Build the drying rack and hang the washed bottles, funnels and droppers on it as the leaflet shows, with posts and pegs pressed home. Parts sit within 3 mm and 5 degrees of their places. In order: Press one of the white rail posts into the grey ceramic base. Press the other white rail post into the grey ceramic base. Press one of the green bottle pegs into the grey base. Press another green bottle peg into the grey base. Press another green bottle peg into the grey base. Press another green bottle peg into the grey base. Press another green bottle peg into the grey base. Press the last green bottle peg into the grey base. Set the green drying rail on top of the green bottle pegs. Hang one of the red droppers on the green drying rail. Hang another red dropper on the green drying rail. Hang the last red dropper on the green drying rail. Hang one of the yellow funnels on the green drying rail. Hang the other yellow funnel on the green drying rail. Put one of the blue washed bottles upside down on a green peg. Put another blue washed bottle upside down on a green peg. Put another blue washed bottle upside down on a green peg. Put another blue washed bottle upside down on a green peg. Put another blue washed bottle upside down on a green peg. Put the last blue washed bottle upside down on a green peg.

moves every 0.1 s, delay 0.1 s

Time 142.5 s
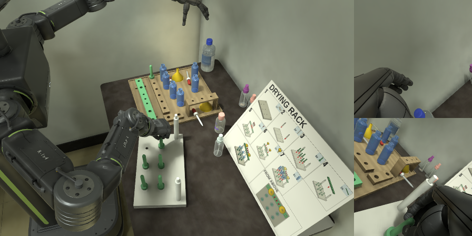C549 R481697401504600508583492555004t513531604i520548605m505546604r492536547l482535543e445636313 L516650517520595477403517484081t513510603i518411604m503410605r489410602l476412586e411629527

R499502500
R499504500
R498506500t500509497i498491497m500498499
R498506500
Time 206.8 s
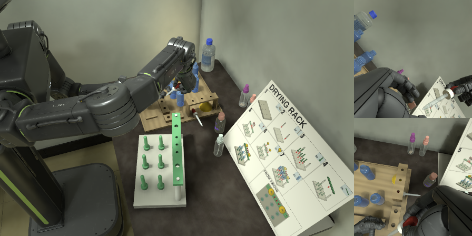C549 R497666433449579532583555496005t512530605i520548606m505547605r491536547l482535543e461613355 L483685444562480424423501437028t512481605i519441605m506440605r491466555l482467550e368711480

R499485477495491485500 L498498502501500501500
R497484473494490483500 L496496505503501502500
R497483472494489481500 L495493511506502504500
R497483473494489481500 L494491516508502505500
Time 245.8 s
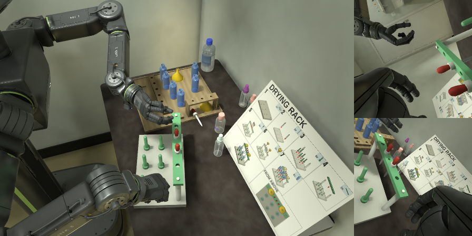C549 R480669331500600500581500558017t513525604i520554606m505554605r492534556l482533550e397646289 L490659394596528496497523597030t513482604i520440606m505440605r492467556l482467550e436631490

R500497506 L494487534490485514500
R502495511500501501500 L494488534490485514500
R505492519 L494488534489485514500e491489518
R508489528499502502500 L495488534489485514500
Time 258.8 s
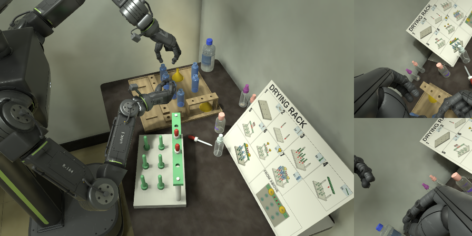C549 R488675451524498597597509476000t513535604i520543605m506544605r492535552l482534547e436692344 L488651451500600500400500502030t513482604i520440606m505440605r492467556l482467550e418605511

R499495494496499500500t500493501i501508501m500507501r500500502l500500501e501496495
R498492490493498500500t500487501i500514501m500513501l501499502e503492490
R497488486490498500500t500487501i500514500m500512501l501499503
R496484481486497499500m500508500r500500502l500499502
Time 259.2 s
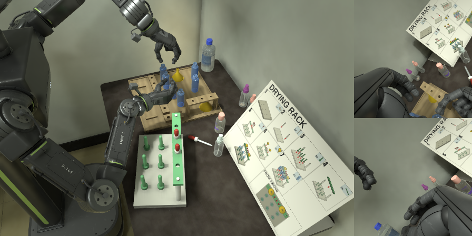C549 R488674448523503597597508477014t513526605i520553606m506554605r492535553l482533548e437691342 L488651451500600500400500502032t513483604i520439606m505439605r492467556l482467550e418605511

R495481476483496500500
R494478473480495500500 L499500499500502500500
R494476470479494500500r500499501 L500501498500504499500
R494474469478494500500 L502502497501507498500
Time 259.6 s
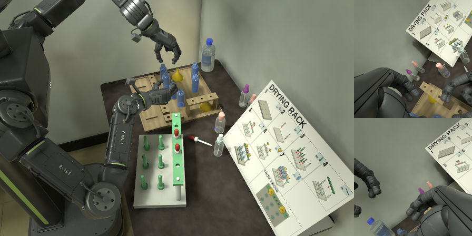C549 R486669440519522596598503480026t513521605i520559605m506559605r492535555l482533550e442681334 L488651451500600500400500503032t513483604i520439606m505439605r492467556l482467550e418605512

R494474469477494500500 L504503497502510497500
R494475470477494500500e510447474 L507503495503513496500
R494476470477494500500e506450477 L508504494503516496500
R494479468477495500500e500454477 L510505493504519495500
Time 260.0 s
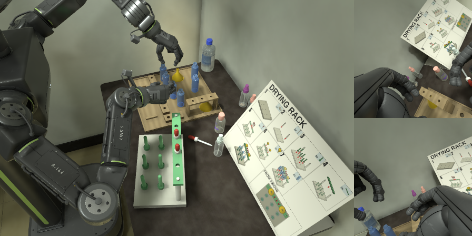C549 R485661430513546588599499486026t513520605i520559605m506559605r492534556l482533550e447664324 L490652449504600502401503515032t513483604i520439606m505439605r492467556l482467550e418607512

R494482465477495500500e495456476 L511505492504521495500
R494486463477495500500e491460476 L511505492504522494500
R493488461478494500500 L511505492504522494500
R493489461478494501500 L511505492504522494500
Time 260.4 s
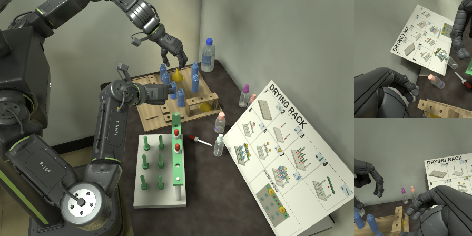C549 R483656418508567574600496493026t513520605i520559605m506559605r492534556l482533550e446649315 L494654447510599506408507538032t513483604i520439606m505439605r492467556l482467550e420610512

R494490461478494501500 L511506492504521494500
R494492461477495500500 L511506492503521494500
R495493460477495500500e486479485 L511506492503522495500
R494494460477495500500e484477486 L511506493504522494500e506512497
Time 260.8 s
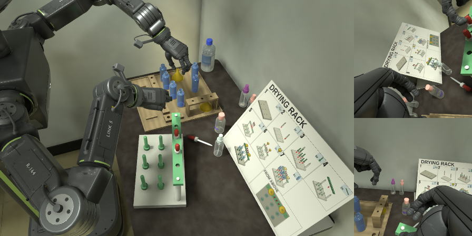C549 R481654404504584555600495500026t513520605i520559605m506559605r492534556l482533550e441641309 L499656444518598507421510560032t513483604i520439606m505439605r492467556l482467550e422614511

R495494460477494500500e483476487 L510506493504522494500
R494493460477494500500e484478489 L510506493504522494500
R494492461477495501500e485478490 L510505492504522494500
R494492462478495501500e483475490 L511506492504521494500
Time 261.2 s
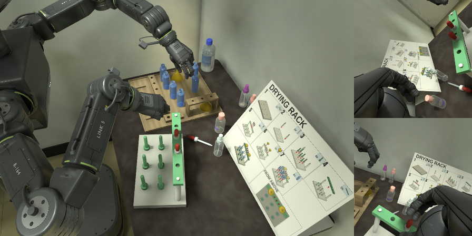C549 R479653389501595531600496508026t513520605i520559605m506559605r492534556l482533550e435633304 L503658441526596506440511579032t513483604i520439606m505439605r492467556l482467550e424618510

R494492465480496501500e481470491 L511505492504521494500
R494492470483496500500e481470492 L511505493504521494500
R494493475485497500500e483474494 L510507493504522495500
R495494481489498500500e487480497 L510508492504522494500
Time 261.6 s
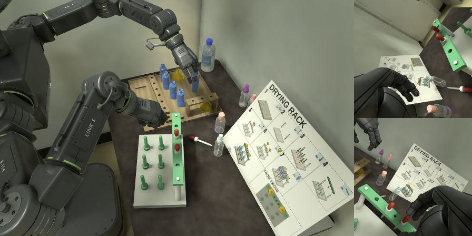C549 R477651377500600509599499513026t513520605i520559605m506559605r492534556l482533550e428624300 L507660438533594503462510592032t513483604i520439606m505439605r492467556l482467550e428624506

R497497487492499500500e491486499 L510512489504522494500
R498498493 L511519485504522494500
L511528480504522494500
L511533476504522494500
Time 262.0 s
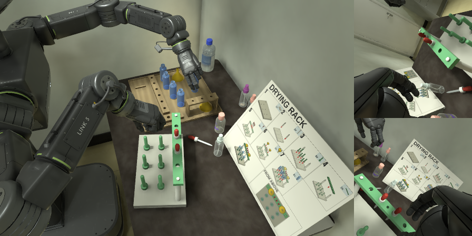C549 R477650372500600501599500515026t513520605i520559605m506559605r492534556l482533550e424619299 L511665434539592499488507599032t513483604i520439606m505439605r492467556l482467550e432630500

L510536474504521494500
L510536474504521494500
L509535475504520494500
L507533478503517495500
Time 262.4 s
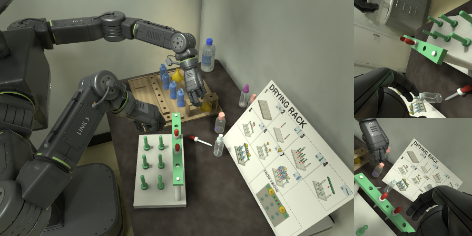C549 R477650372500600500599500515026t513520605i520559605m506559605r492534556l482533550e424619299 L516677425543590492513502599032t513483604i520439606m505439605r492467556l482467550e437639488

L503532482503513496500
L499533487
L497535491e500514484
L495535493500501499500
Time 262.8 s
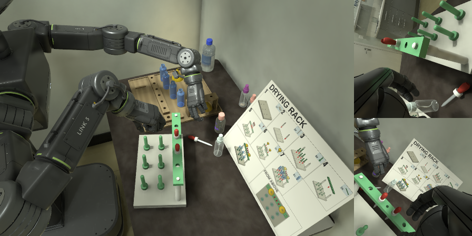C549 R477650372500600501599500515026t513520605i520559605m506559605r492534556l482533550e424619299 L517689419545588489527499596032t513483604i520439606m505439605r492467556l482467550e439645476

R499499501 L494535495
L494533495
L494532496
L494529496
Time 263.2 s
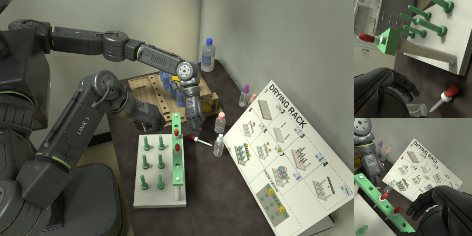C549 R477650372500600501599500515026t513520605i520559605m506559605r492534556l482533550e424618299 L516701417545588488528499596032t513483604i520439606m505439605r492467556l482467550e438651473

L494526496
L494521497
L495515498
L497509499
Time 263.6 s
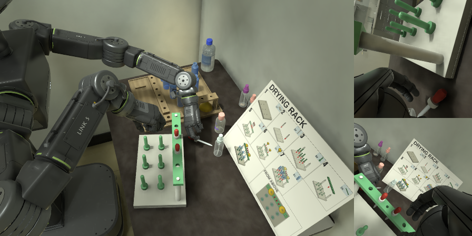C549 R477650372500600501599500515026t513520605i520559605m506559605r492534556l482533550e424618299 L515709415545588488528499596032t513483604i520439606m505439605r492467556l482467550e437656471

L498503500
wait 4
R498499501
R498499502 L497499501
hold
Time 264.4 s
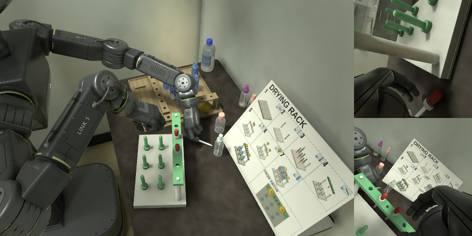C549 R477650372500600501599500515026t513520605i520559605m506559605r492534556l482533550e424618299 L514711415546588488528499596032t513483604i520439606m505439605r492467556l482467550e437657471

hold
hold
hold
L498503500i500501500
L498508499t500496500i500503500m500502500r500500499l501500499
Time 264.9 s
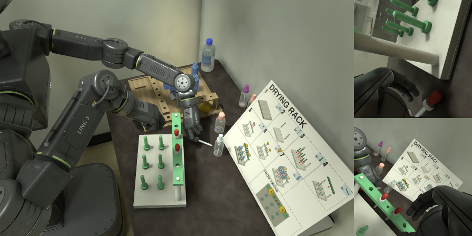C549 R476650372500600501599500515026t513520605i520559605m506559605r492534556l482533550e424618299 L514711415546588488528499596032t513483604i520439606m505439605r492467556l482467550e437657471

L497512498t500499500i500501500m500501500r499500500l501500500
L497512498
L497510499
L498508500
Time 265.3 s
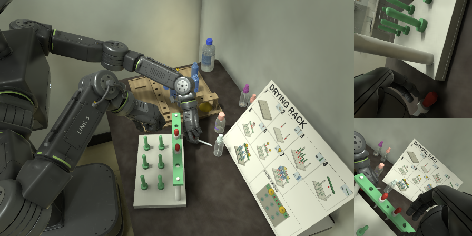C549 R476650372500600501599500515026t513520605i520559605m506559605r492534556l482533550e424618299 L514715414545588488528499596029t513481604i520440606m505440605r491467556l482467550e436659469

L498505500
hold
hold
hold
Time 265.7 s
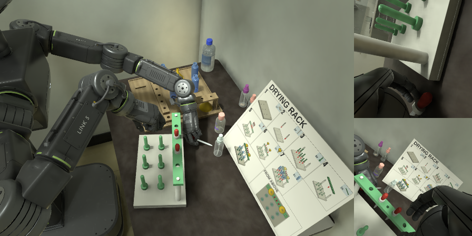C549 R476650372500600501599500515026t513520605i520559605m506559605r492534556l482533550e424618299 L514717414546588488528499596029t513482604i520440605m505440605r491467556l482467550e436660468

L499500501t500496500i500505500m500505500
hold
Lt500496500i500506500m500505500
Lt500496500i500506500m500505500
Lt500496500i500506500m500505500
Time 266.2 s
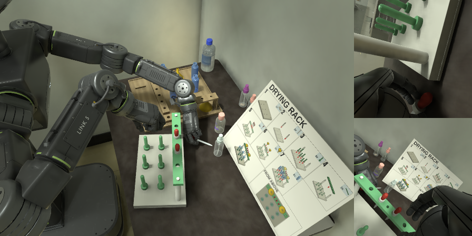C549 R476650372500600501599500515026t513520605i520559605m506559605r492534556l482533550e424618299 L514717414546588488528499596021t513478604i520445606m505445605r491467556l482467550e436660467

Li500506499m500505500
Lt500501500i500502499m500505500
Lm500505500
Lm500505500
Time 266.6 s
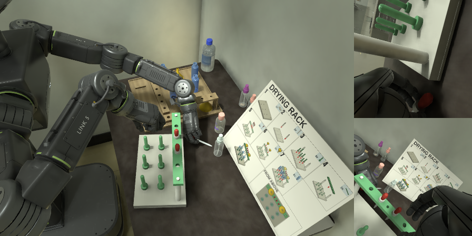C549 R476650372500600501599500515026t513520605i520559605m506559605r492534556l482533550e424618299 L514717414546588488528499596015t513477605i520449606m505451605r491467556l482467550e436660467

Lm500505500
Lt500497499m500501499
Lt500493499i500501500m500501499r500499498l500500499
Lr501500498l500500498
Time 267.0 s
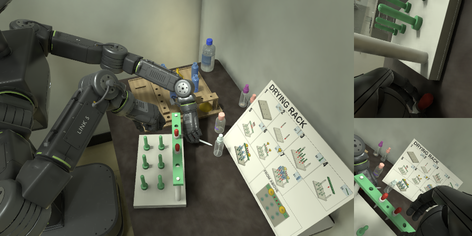C549 R476650372500600501599500515026t513520605i520559605m506559605r492534556l482533550e424618299 L514717414546588488528499596014t513478605i520449605m505454606r491467556l482467550e436660467

Lt500495499m500502499r501500497
Li500502499l500500498
L498496501r500500498
L499491502r499499498l500499498
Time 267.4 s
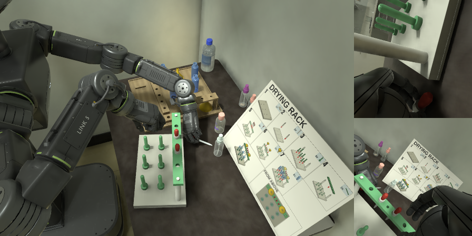C549 R476650372500600501599500515026t513520605i520559605m506559605r492534556l482533550e424618299 L514717414546588488528499596013t513476604i520449605m505453606r492466553l482467548e436660467

L500485503
L500481505
L501478506
L501477506
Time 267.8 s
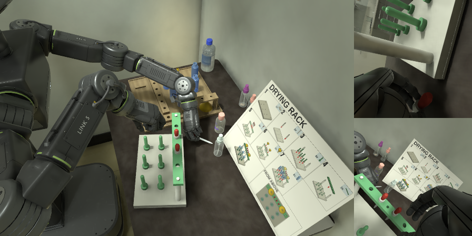C549 R476650372500600501599500515026t513520605i520559605m506559605r492534556l482533550e424618299 L514713415546588488528499596013t513476604i520449605m505453605r491466551l482466546e436659470

L500483504
L499490503
hold
hold
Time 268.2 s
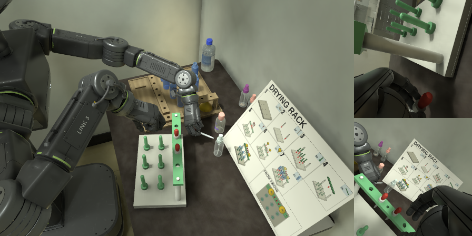C549 R476650372500600501599500515026t513520605i520559605m506559605r492534556l482533550e424618299 L515708416546588488528498596013t513476604i520449605m505453605r491466551l482466546e437656472

hold
L499494502e501494500
L499489503499498501500
L500480506498497502500
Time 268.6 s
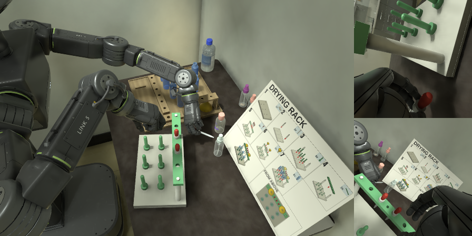C549 R476650372500600501599500515026t513520605i520559605m506559605r492534556l482533550e424618299 L515707416546588488528498596013t513476604i520449605m505453605r491466551l482466546e437656473

L501474508497495502500
L500469510496494503500
L498469511495492503500
L496472512493489505500
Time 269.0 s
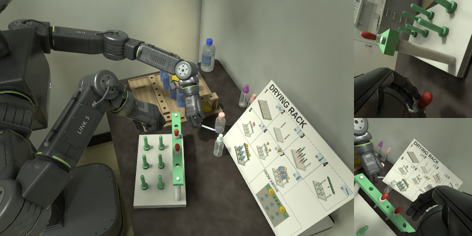C549 R476650372500600501599500515026t513520605i520559605m506559605r492534556l482533550e424618299 L516698419544589488522502598013t513476604i520449605m505453605r491466551l482466546e437652477

L494477513491487506500
L493482515489484507500e493496531
L491485515488483507500
L491486515488482508500
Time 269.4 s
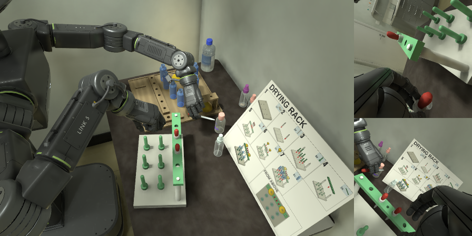C549 R476650372500600501599500515026t513520605i520559605m506559605r492534556l482533550e424618299 L514691423540591486505513599013t513476604i520449605m505453605r491466551l482466546e436650486

L490486515488482508500
L491487515488482508500
L490487515488482508500
L490487515488482508500
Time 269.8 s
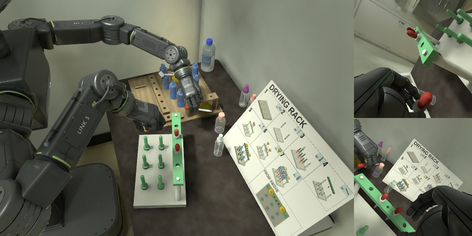C549 R476650372500600501599500515026t513520605i520559605m506559605r492534556l482533550e424618299 L511687428535592481482526595013t513476604i520449605m505454605r491466551l482466546e432649497

L490487515488482508500
L490487514488482508500e488488524
L490487514488483508500e489485522
L491490512489482508500e490482519
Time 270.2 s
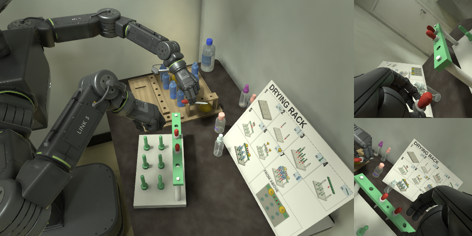C549 R476650372500600501599500515026t513520605i520559605m506559605r492534556l482533550e424618299 L508682432531592476460536584013t513476604i520449605m505454605r491466551l482466546e428646507

L491493511489482508500
L491495509489482507500
L491497509488482508500
L490498508488482508500
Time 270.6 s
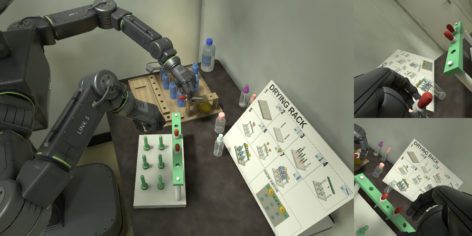C549 R476650372500600501599500515026t513520605i520559605m506559605r492534556l482533550e424619299 L506680436529591470440541569013t513476604i520449605m505454605r491466551l482466546e425639513

R499499501500499500500 L490499508488482508500
R500500504500498500500 L490499507488482508500
R501500508501497499500 L490498507488482508500
R503501513502494499500 L491498508488482508500
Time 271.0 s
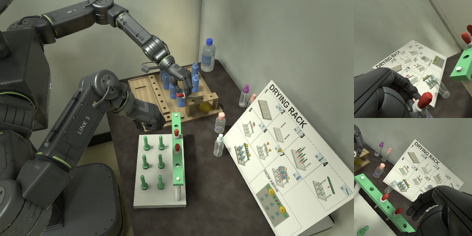C549 R477650373499600501599500516026t513520605i520559605m506559605r492534556l482533550e424619299 L503680438527589464424543549013t513476604i520449605m505454605r491466551l482466546e421637517

R504502519503491498500 L492498508488482507500
R506504526505488498500 L492498508488481507500
R507505532506486497500 L492498508488481507500
R508506537507484497500 L491499509488481508500
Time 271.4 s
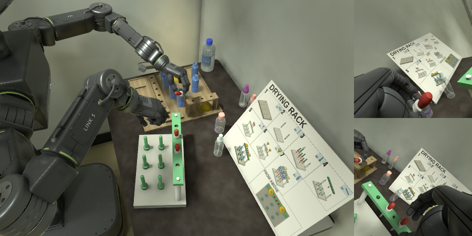C549 R479651380501600504596498526026t513520605i520559605m506559605r492534556l482533550e427617301 L500679440528586458412541525013t513476604i520449605m505454605r491466551l482466546e417647520

R509507541508482496500e517493513 L490499509488482508500
R510507542509481496500e518493515 L490498508488482508500
R511507543509480496500 L491498508489482507500
R511507544509480496500 L491498507489482507500
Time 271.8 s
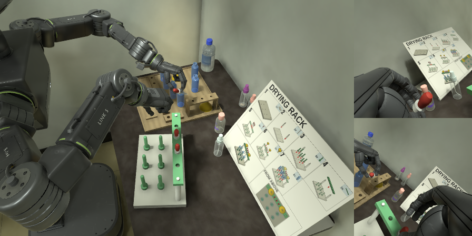C549 R482653393503599513589491545026t513520605i520559605m506559605r492534556l482533550e432615305 L497679443529583452406534501013t513476604i520449605m505454605r491466551l482466546e414654522

R510508545509480496500 L491498507489481507500
R510507544509480496500 L491498507489481508500
R510507544509480496500 L491499507488482508500
R511506543509481496500 L491498506488482508500
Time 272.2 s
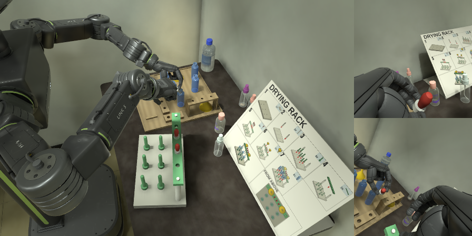C549 R486656408502597523575483563026t513520605i520559605m506559605r492534556l482533550e440614312 L495678445533579448406524476012t513476604i520449605m505454605r491466551l482466546e412659522

R511507543510481496500e524505527 L491499507489482508500
R511507544510481496500 L490499506490483507500
R511508544509481496500 L491499507490484507500e499505498
R507511544507486497500 L492499505491486506500e500503498
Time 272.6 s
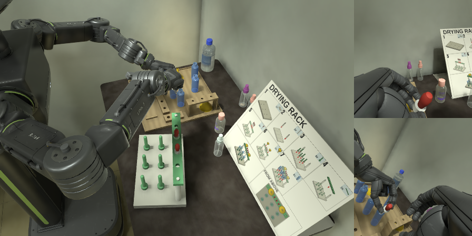C549 R490658423500594533559474577026t513520605i520559605m506559605r492534556l482533550e448616320 L492678447537575445411511455012t513476604i520449605m505454605r491466551l482466546e411662521

R504514542 L494499504493488505500
R500515537 L495499503495491504500
R498513531 L496499502496494502500
R497510523 L497499501498497501500
